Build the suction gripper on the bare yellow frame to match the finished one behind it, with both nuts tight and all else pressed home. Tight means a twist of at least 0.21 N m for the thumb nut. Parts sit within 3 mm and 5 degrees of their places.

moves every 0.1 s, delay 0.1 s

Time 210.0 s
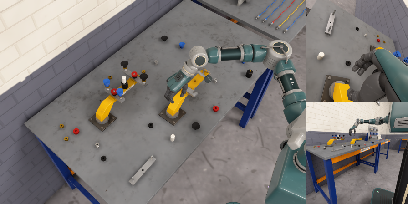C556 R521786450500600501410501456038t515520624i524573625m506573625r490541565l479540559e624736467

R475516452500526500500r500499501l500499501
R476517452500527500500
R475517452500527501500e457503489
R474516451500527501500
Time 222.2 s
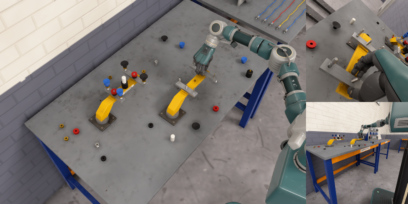C556 R559797502499600499435499424027t515524625i524566625m506566625r490543556l478542551e631743468

R501469498t500498500i500505500m500505500r500498507l501498506
R499459496500501500500i500501500l501500503e498487499
R491455489501504499500m500499500r500501503l500500503e498484499
R483456481501506499500r500500502l500500502e499484498
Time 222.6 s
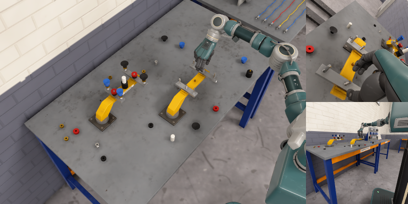C556 R559786502499600499434499425039t515520624i524574625m506574625r490541563l478540556e631739468

R477463476501507500500r500500502
R476471476500507500500r500499502
R480480479500505500500l501500501
R486487485500503500500
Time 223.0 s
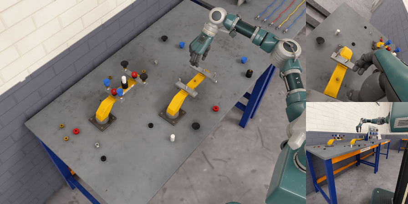C556 R549769493500600500427500432039t515520624i524574625m506574625r490541565l478540558e630733467

R493493491l500499501
Rl500499501
hold
hold
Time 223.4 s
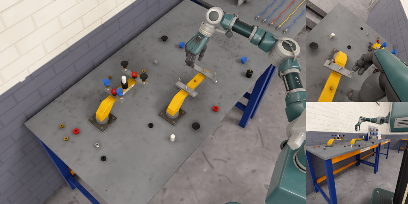C556 R546767490500600500426500433039t515520624i524574625m506574625r490540566l478539560e629732467

Rt500499500i500501501m500499500
Rt500493501i499509502m500491496
Rt500481501i496521501m499478480
Rt500473499i495526498m500473461
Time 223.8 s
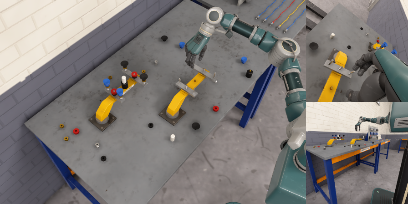C556 R546767490500600500426500433046t515512626i522585627m505562618r490540566l479539560e630732467

Rt500476498i494521497m501482457
Ri495511497m501494473
hold
Rm500500497
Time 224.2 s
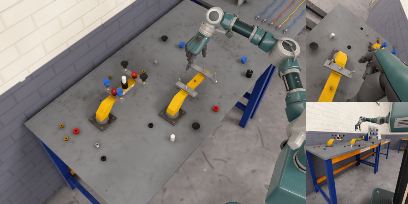C556 R546767490500600500426500433071t515489623i515605624m506544576r490540566l479539560e630732467

hold
hold
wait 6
R494499493t500510501i500489502
R487499486500502500500t500515502i500483500
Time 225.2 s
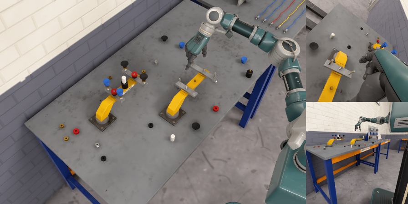C556 R546767490500600500426500433071t515489623i515605624m506544574r490540566l479539560e630732467

R478500477500503500500t500514499i500484496
R471499470500504500500t500511493i500488488e489496498
R464499464500506500500t501511485i501489484e483494498
R460499461501508500500t501510485i501490489e481494497
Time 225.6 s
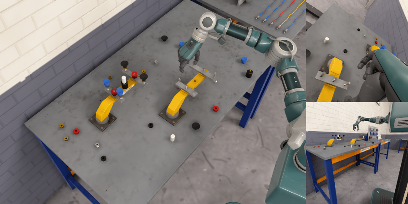C556 R535767480500600500422500437040t515508620i515582616m506544574r490540566l479539560e626732467

R459501460500509500500t501509489i501492494e479495496
R459504460500509501500t500505495i500497499e475497496
R461511461500510501500i500497500e477497495
R463521463500510501500i500499500
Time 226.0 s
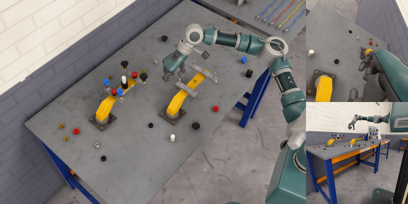C556 R515770462501600500414500449025t516518606i516573608m506544574r490540566l479539560e614728465

R468532468500511501500t500503500i500497499m500500499r500500499l500500499
R473541473500511501500t500502500i500499500m500499500r500500501l501500500
R478547479500510501500i500498500r500500501
R482551482500509500500t501504499i501495499m500500498r500500498l500500499e483513496
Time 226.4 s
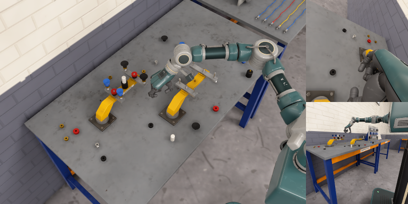C556 R504783452500600500408500461022t516520606i517571607m506543574r490540566l479539559e607730463

R484553483501509500500t500499500i500501500m500501500r500500499l499500500e482513495
R485552484501509501500t500501500m500500501r500500501l500500501e480514494
R486548485500507501500r500500501e480516493
R488542487500505501500l501500500e479515492
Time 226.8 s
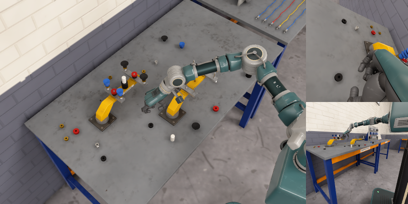C556 R496807444500600500403500474020t516522606i517572607m506543574r490540566l479539560e597737460

R491532490500504500500e483514493
R494521493e490510495
R497510496501501501500e494505497
Re497504499
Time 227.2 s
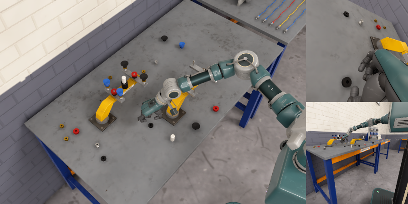C556 R492817442500600500403500478020t516522606i517572607m506543575r490540566l479539560e592741458

hold
hold
R501500499
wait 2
R501500499
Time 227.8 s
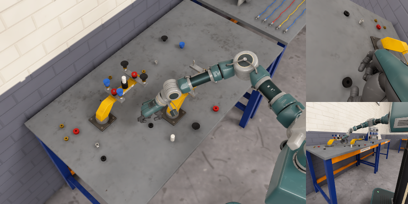C556 R492818442500600500402500478020t516522606i517572607m506543575r490540566l479539560e592741458

hold
hold
hold
R501505499
R501511499
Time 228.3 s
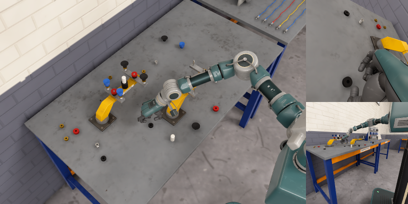C556 R492819442500600500402500478020t516522606i517572607m506543575r490540566l479539560e592742458

R501515498
R500515498
R501515498
R501512498
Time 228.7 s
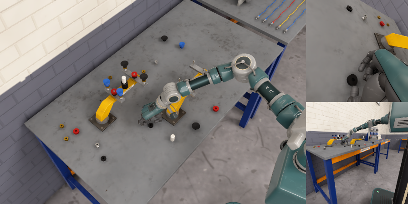C556 R492825442500600500402500478020t516522606i517572607m506543575r490540566l479539560e591745458

R501509498
R500506499
hold
hold
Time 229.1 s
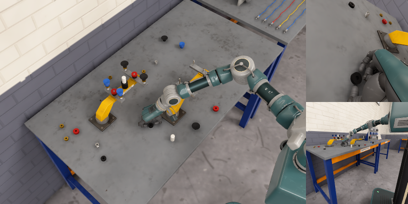C556 R492828442500600500403500478020t516522606i517571607m506543575r490540566l479539560e591747457

R501500498
hold
Rt501502501i500498501
Rt501505500i500496500
Ri501495500
Ri500495501
Ri500496500
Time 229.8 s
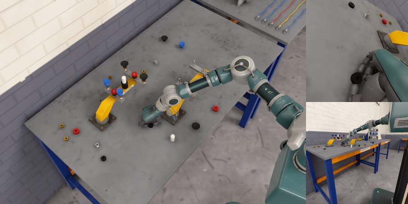C556 R492828442500600500403500478014t517527606i517567607m506543575r490540566l479539560e591747457

Rt500501500i500496500
Rt500502500i500495500
Rt500501500i500500501
Rt500501499i500499499m500500499
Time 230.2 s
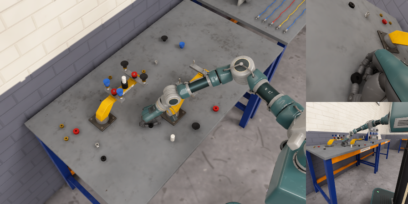C556 R492828442500600500403500478011t517528606i518563608m506543574r490540566l479539560e591747457

Rt501504498i501497498m500500497r500500497l500500498
Rt501505498i501495498
R500498499m500500497r500500497l501500497
R501491498t500505499i501494499m500500497r500500497
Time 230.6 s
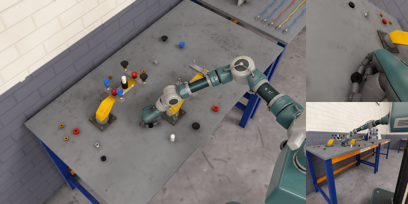C556 R492829442500600500402500478009t518529606i518564607m506543572r490540563l479539558e591747457

R502482500i501493498m500500497r500500497l501501497e502491502
R508471505t500505498m500500497r500500497e510485506
R515463510m500500497r500500497l500500498
R522457516m500500497l500500498
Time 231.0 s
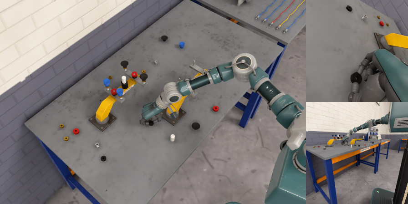C556 R494820444500600501402500478009t517529606i518563608m506543568r490540560l479540554e596741460

R526455518500498500500m500500497r500501498l500500498e532483512
R527454520500490499500e530489510
R527456520500481499500m500501498r499501498l500501499e527498508
R526462520500473499500e517502505
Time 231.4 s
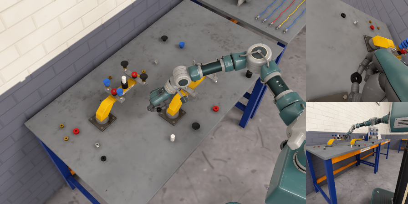C556 R505801452500600501405500469009t517529606i518563608m506543564r490541558l479540552e609736464

R526470519500468499500
R526476519499465500500m500501499r500502499l500501499
R526481520499465500500
R528486521500465499500
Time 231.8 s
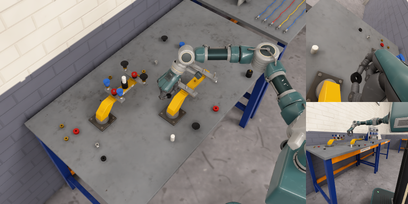C556 R515790460500600501424500435009t517530606i518563608m506545563r490542556l478541551e611737465

R529490522500465499500e486499495
R531494523500466499500
R531496523500470500500
R526498519500478499500
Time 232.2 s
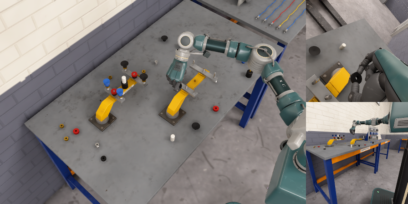C556 R529785471499600500470500405010t517530606i518563608m506545563r490543556l478541551e607738464

R519500513500486499500
R510500506500493499500
hold
hold
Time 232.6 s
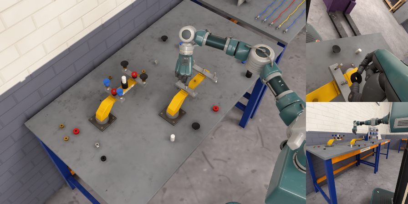C556 R535785476499600500487500401010t517530606i518563608m506545563r490543556l478541551e606738464

hold
R501507498
R500513498501500500500
R500516498
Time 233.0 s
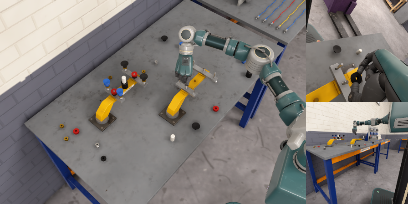C556 R535786476500600500487500401010t517530606i518563608m506545563r490543556l478541551e606739464

R500514498
R501512498
R501508498e499501499
R501504498
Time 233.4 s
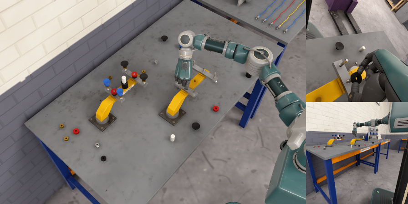C556 R535793476500600500487500401010t517530606i518563608m506545563r490543556l478541551e606741464

hold
hold
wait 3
R500498498
hold
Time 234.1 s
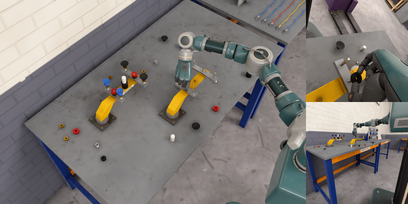C556 R535794476500600500487500401010t517530606i518563608m506545563r490543556l478541551e606741464

hold
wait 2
R501500498
R501502498
R501503499
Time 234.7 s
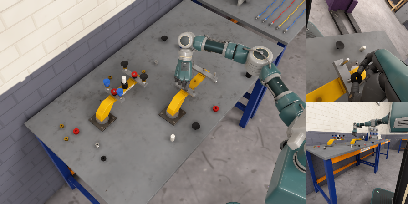C556 R535794476500600500487500401010t517530606i518563608m506545563r490543556l478541551e606741464

R501503499
R501503498
R500502498
hold
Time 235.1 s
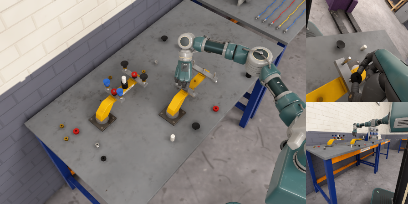C556 R535795476500600500487500401010t517530606i518563608m506545563r490543556l478541551e606742464

hold
hold
R501503498
R501507498
R501509498
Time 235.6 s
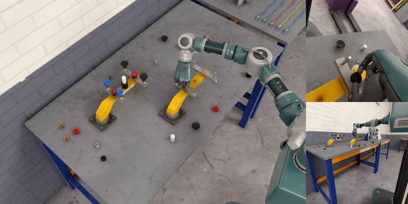C556 R535797476500600500487500401010t517530607i518563608m506545563r490543556l478541551e606743464

R501509498
R500507498
R500505498
hold
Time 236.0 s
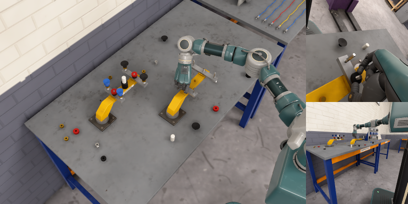C556 R535800476500600500487500401010t517530607i518563608m506545563r490543556l478541551e606744464

hold
Rt501504498i501495498
Rt500501499i500498499
R501501498500499500500t500499500i500501500
Rt500498500
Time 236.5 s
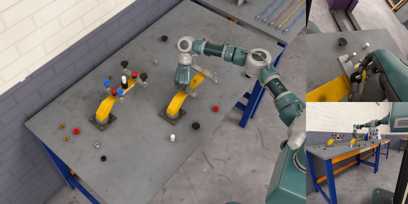C556 R535800476500600500487500401010t518529606i518563607m506545563r490543556l478541551e605744464

Rt500498500i500502500
R501499498t499497500i499503500
R501492499501501500500t499494501i499507501m500499502r500499501l500499501
R501482499t499492502i499509501m500499505r500499502l501497503
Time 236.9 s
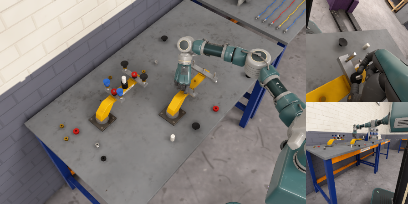C556 R535800476500600500488500401014t517526606i517566607m506545563r490543556l478541551e606744464

R500468497500501500500t499496500i499505500m500500506r500498506l501498505
R497459495500503500500t500500499m500500506r500499504e500483498
R487457486500509500500m500500506e497481498
R477461477500515500500m500499505r500500502l500500502e494484498
